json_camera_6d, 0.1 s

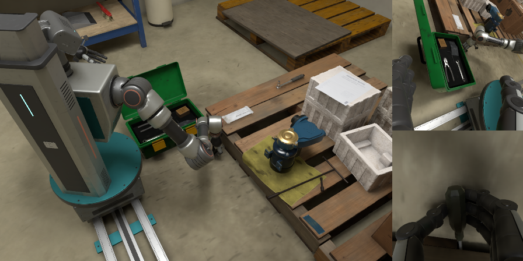R 102 128 1771, 0 72 69, -69 -50 52, 21, tips 0 -21 145, 23 17 147, 0 18 147, -23 18 147. L -514 -363 1636, 87 44 24, 8 35 -93, 126, tips 0 76 145, 23 -74 147, 0 -74 147, -23 -74 147. Base. Camera 1399, -4 -69 -72
{"right": {"position": [0.102, 0.128, 1.771], "rotation": [-0.726, 0.477, -0.495, -0.687, -0.503, 0.524], "gripper": 0.021, "thumb": [0.000, -0.021, 0.145], "index": [0.023, 0.017, 0.147], "middle": [0.000, 0.018, 0.147], "ring": [-0.023, 0.018, 0.147]}, "left": {"position": [-0.514, -0.363, 1.636], "rotation": [0.489, -0.831, -0.266, 0.080, 0.346, -0.935], "gripper": 0.126, "thumb": [0.000, 0.076, 0.145], "index": [0.023, -0.074, 0.147], "middle": [0.000, -0.074, 0.147], "ring": [-0.023, -0.074, 0.147]}, "base": [0.000, 0.000, 0.000]}

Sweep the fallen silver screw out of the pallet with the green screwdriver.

{"right": {"position": [0.110, 0.132, 1.765], "rotation": [-0.637, 0.535, -0.555, -0.771, -0.436, 0.465], "gripper": 0.006, "thumb": [0.000, 0.001, 0.135], "index": [0.023, 0.005, 0.142], "middle": [0.000, 0.006, 0.143], "ring": [-0.023, 0.005, 0.142]}, "left": {"position": [-0.514, -0.363, 1.636], "rotation": [0.489, -0.831, -0.266, 0.080, 0.346, -0.935], "gripper": 0.126, "thumb": [0.000, 0.076, 0.145], "index": [0.023, -0.074, 0.147], "middle": [0.000, -0.074, 0.147], "ring": [-0.023, -0.074, 0.147]}, "base": [0.000, 0.000, 0.000]}
